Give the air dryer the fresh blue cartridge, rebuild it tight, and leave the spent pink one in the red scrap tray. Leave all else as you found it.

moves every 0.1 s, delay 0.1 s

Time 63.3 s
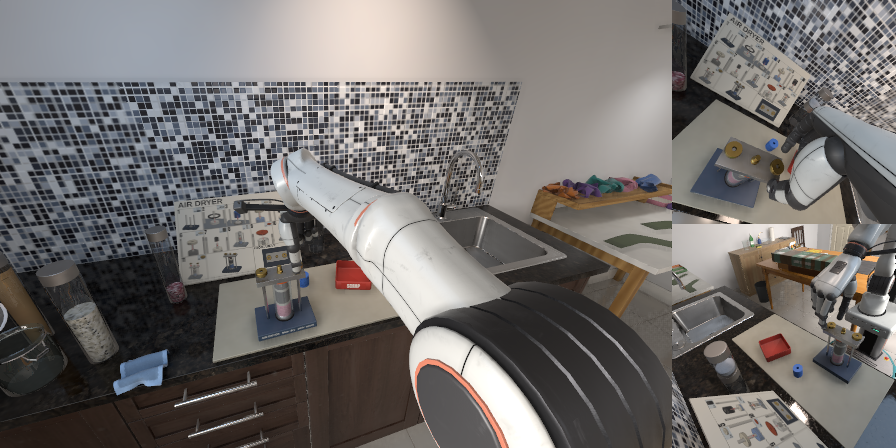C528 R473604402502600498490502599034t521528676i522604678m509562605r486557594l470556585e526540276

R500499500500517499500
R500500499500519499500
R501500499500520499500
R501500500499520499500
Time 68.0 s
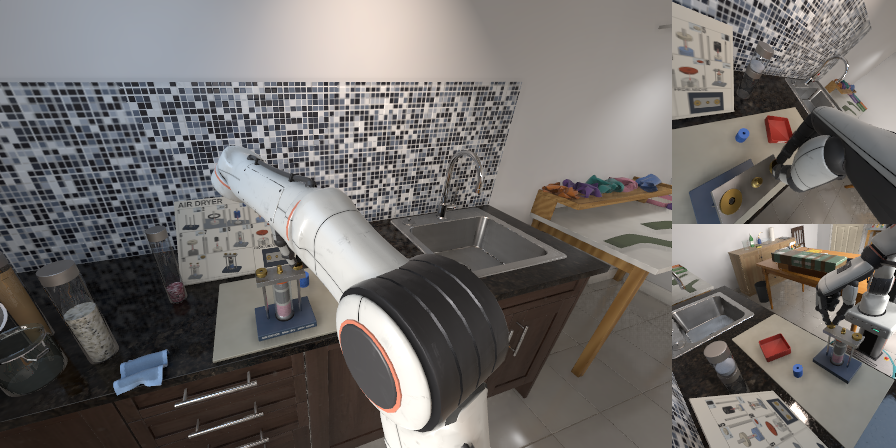C528 R473603402501600496562502579000t521554677i523577679m509562605r486557594l470556585e515544288

Rt500506498i501492497m500500498r500500499l500500498
Rt501510496i502487495m500499495r500500496l500500496
R501499499t501513495i502485494l501500496
Rm500500495r500500496l501501496
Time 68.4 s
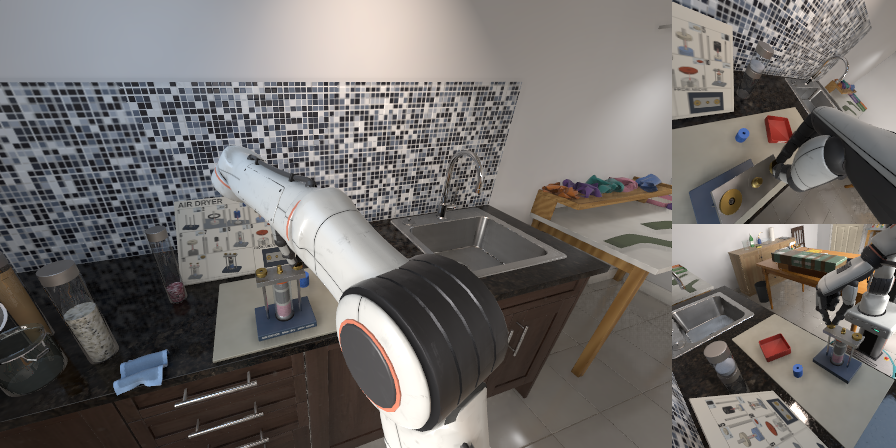C528 R474603402501600496562502579000t521554677i523578679m509561601r486557590l470556581e515544289

Rm500500495r500500496l501501496
Rr500501496
Rm500500496r500501496l500501497
R501499499m500500496r500501496l500501497
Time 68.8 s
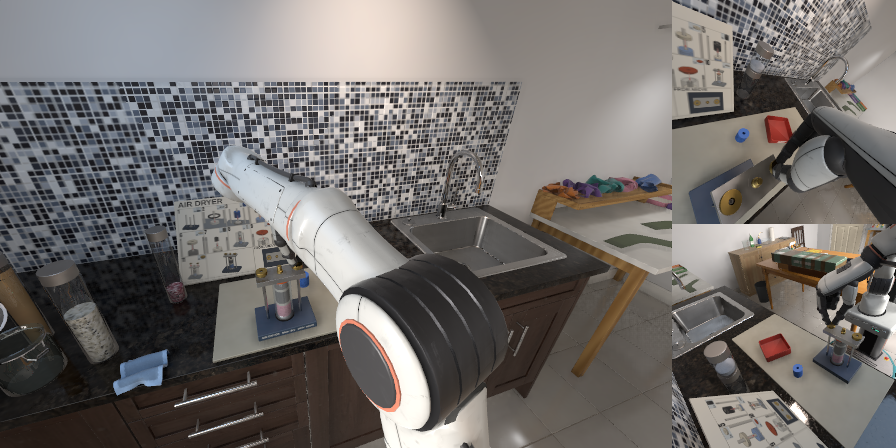C528 R474603402501600496562502579000t521554677i523578679m509561596r486558586l470557577e515544288

hold
Rm500500496r500501496l500501497
hold
Rm500501497r500501497l500501498
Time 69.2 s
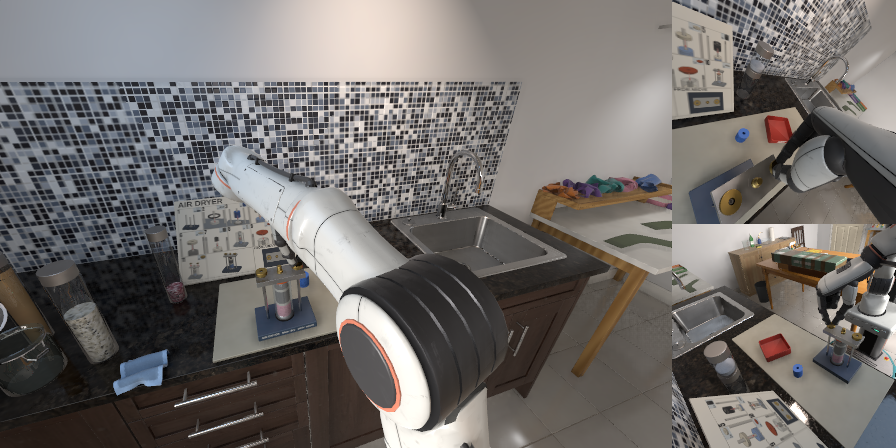C528 R474603402501600496562502579000t521554677i523578679m509562592r486558582l470558574e515544288

Rm500502498r500502498l500501498
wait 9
R501497499t501513496i502486495r499501500
R501495498500499500500t501505498i501494498m500500503r499499502l501499502
R501492498500497500500t500492499i499508499m500499506r500498508l501498504
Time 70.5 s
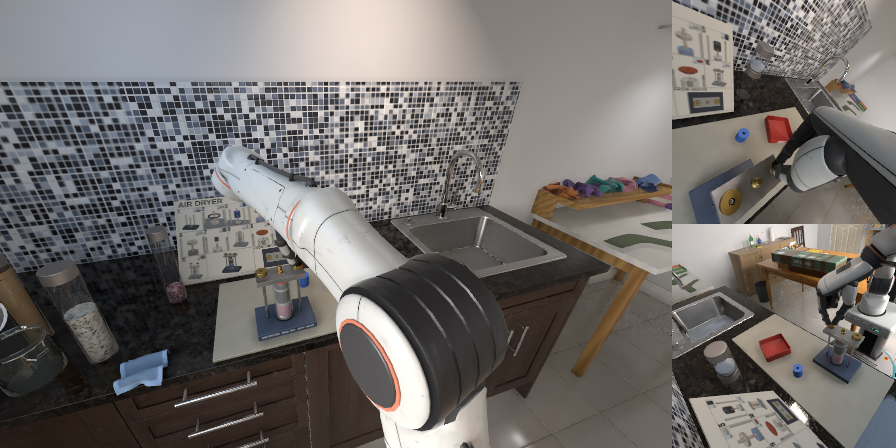C528 R474603402501600496562502579000t521554677i523578679m509564590r486561580l469559572e515544289

R502489497500494500500t500484500i498517499m500499509r501495509l501497511
R502493497500489500500r500498511l501498507
R503498497501485501500l500499504
R503500496501484501500m499500503r499501505l500500503
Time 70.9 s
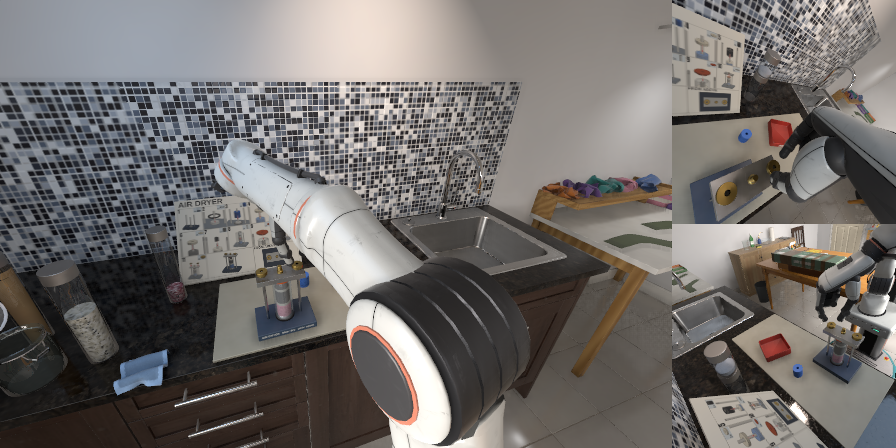C528 R474600401502600497548502588018t521539677i521594678m509563599r486557592l470556581e518542284

R504499496501483501500m499500503
R503499497500483501500m499500503r500500501
R503499497500483501500m500500503l501499501
R503499497501483501500m500500503
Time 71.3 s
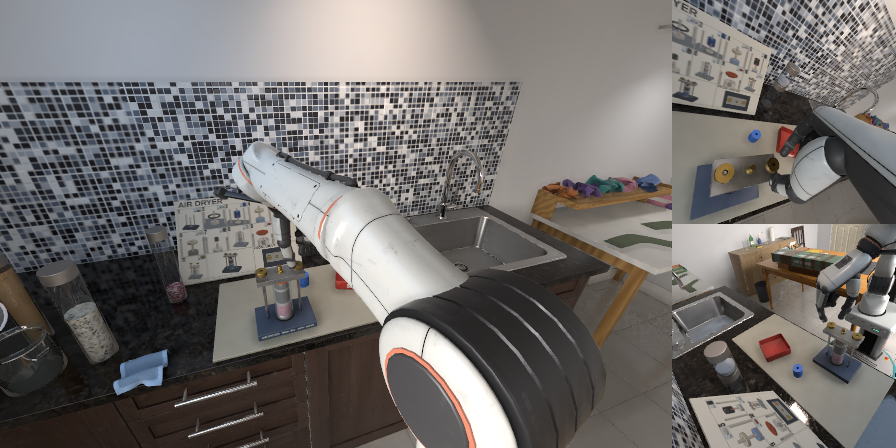C528 R474600400502600497527503596019t521538677i521595678m509562602r486557594l470556584e522541280

R503499496501483501500
R504499496501484501500m500500502
R503500497500484502500
R503500497500483502500
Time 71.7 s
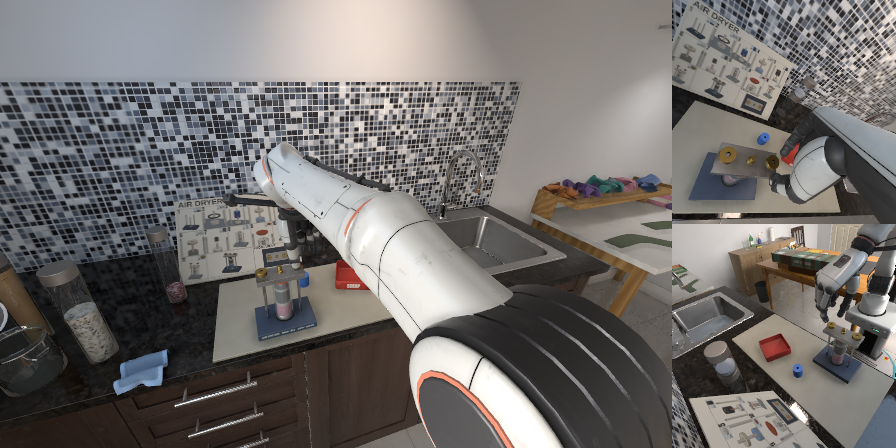C528 R475600399502600498501502600019t521538677i521595678m509562605r486557594l470555584e526540274

R503499497501483501500
R503499497501484501500
R503499497500486501500
R502501497500489501500
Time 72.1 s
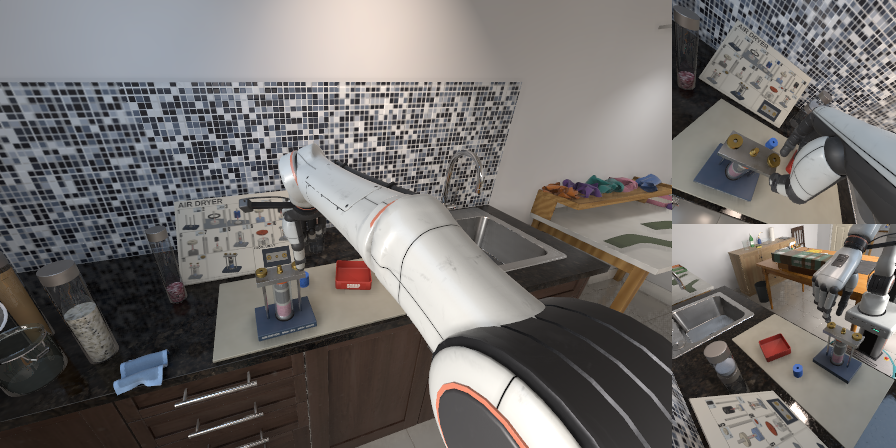C528 R475600398502600499475502597019t521538677i521595678m509562605r486557594l470555584e528540272

R502503498500492501500
R501504499500496501500
R501503499
R501501499
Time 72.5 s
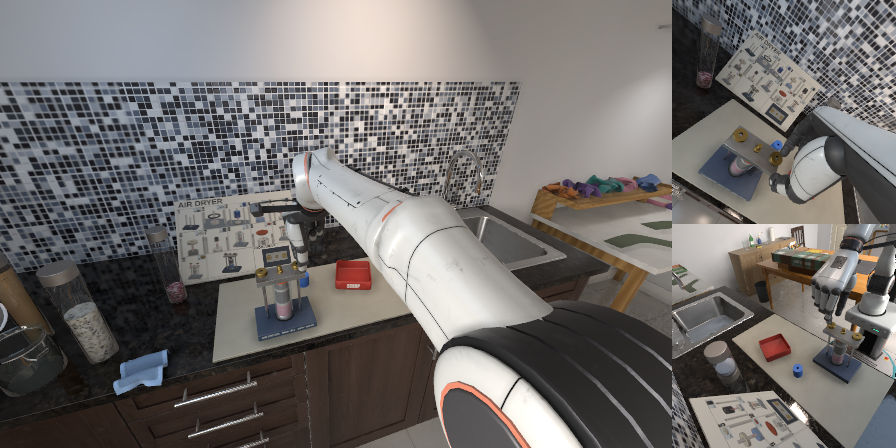C528 R476602398502600499466501594019t521538677i521595678m509562605r486557594l470555584e529540271

hold
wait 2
R500500499
R500501498
R500502498
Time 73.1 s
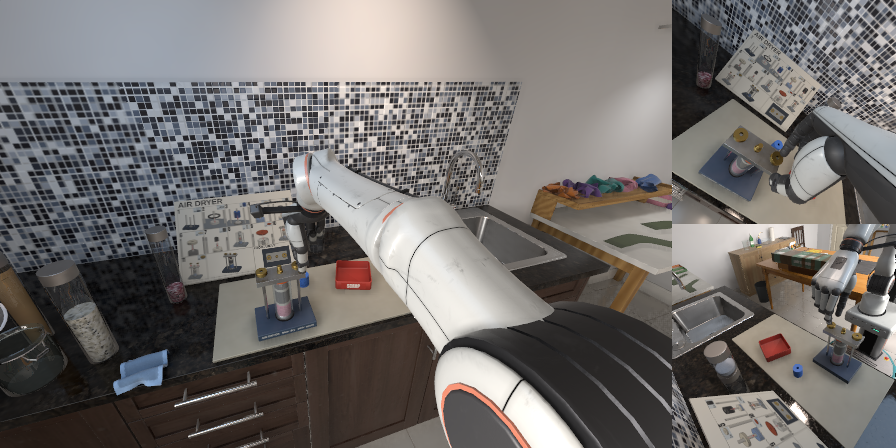C528 R475602397501600499466501594019t521538677i521595678m509562605r486557594l470555584e529540271

R500503498
hold
R500502499
hold
hold
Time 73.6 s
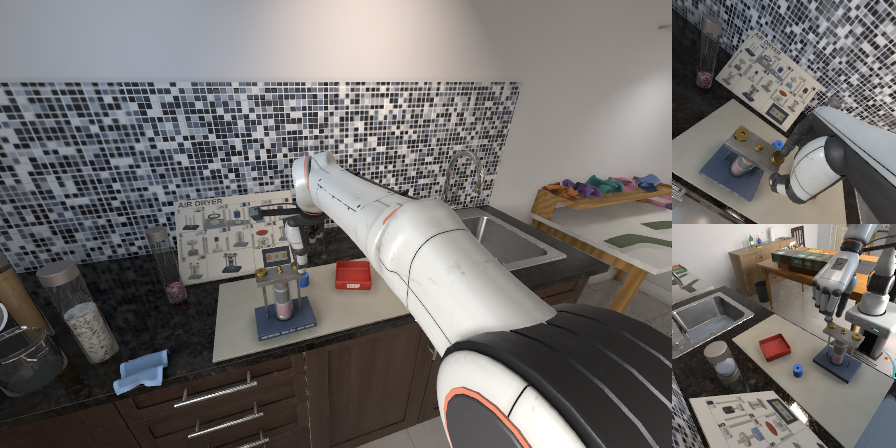C528 R475603397501600500466501594019t521538677i521595678m509562605r486557594l470555584e529540270

hold
Ri501500501
hold
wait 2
R499502498
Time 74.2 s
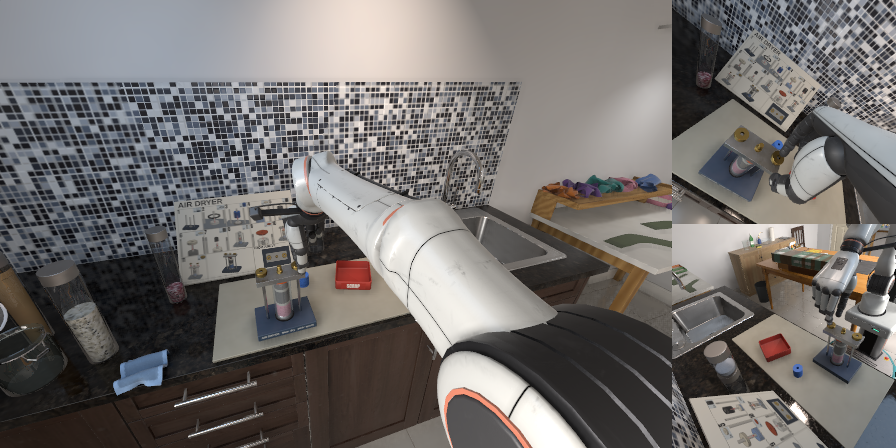C528 R475603397501600500466500594019t521538677i522595678m509562605r486557594l470555584e529540270

R498502496
R497502494
R497502493i500499500
R498502493
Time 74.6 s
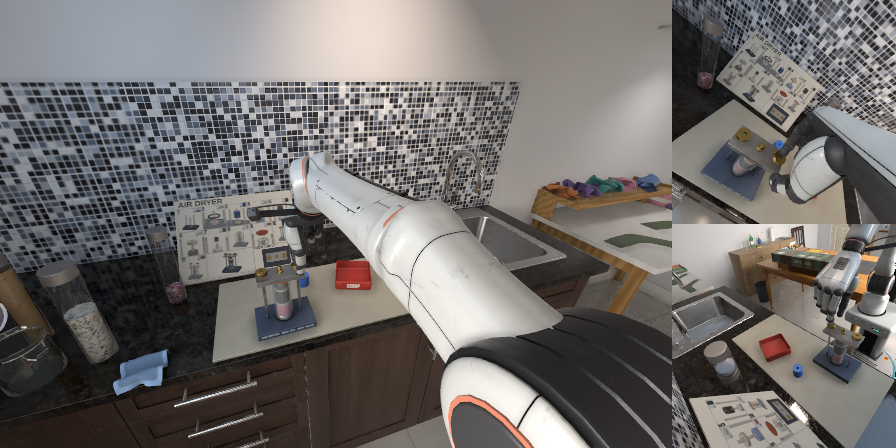C528 R474603396501600500466500594020t521538677i522596679m509562605r486557594l470555584e529540269

R500501493i500498499
R502502493i500497499
R503502494
R504501494
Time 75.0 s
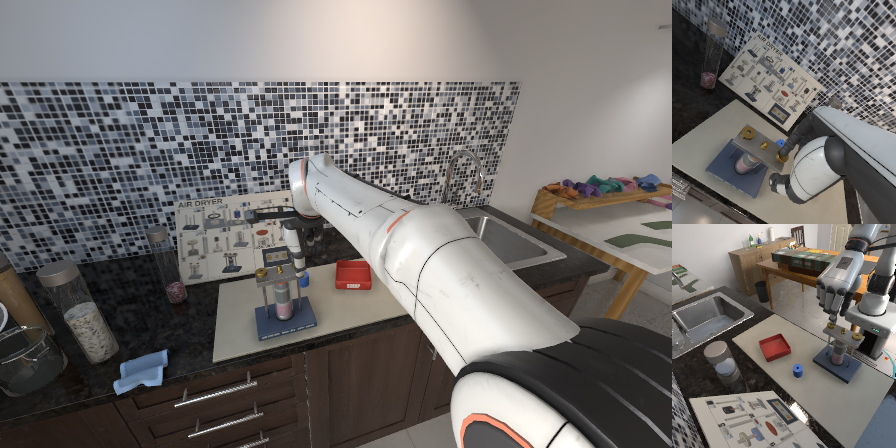C528 R474603393501600500466500594021t521538677i521597678m509562605r486557594l470555584e530539267

R506501494i500496499
R507501496i500496499
R506501498
R506501499
